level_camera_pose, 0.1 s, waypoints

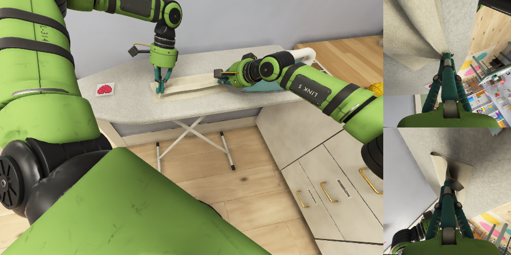R 113 400 481, -44 67 60, 52 73 -44, 4. L -117 401 425, -22 91 -34, 48 -20 -85, 4. Camera 1331, 0 84 54, 100 0 0
R528600370456567560552573456004 L471600356478591466548480415004

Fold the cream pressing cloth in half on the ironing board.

R529604369452572550556569453000 L470604355477591464549479415000
